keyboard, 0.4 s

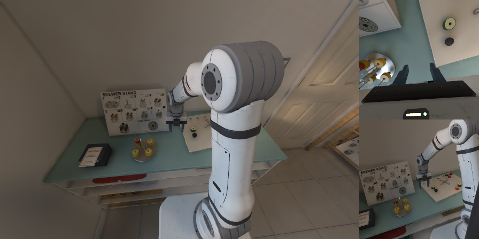R -17 529 468, -1 100 0, 100 1 2, 56. Base. Camera 671, 0 69 73, 100 0 0

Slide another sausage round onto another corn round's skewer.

> d99 f7 w9 e15
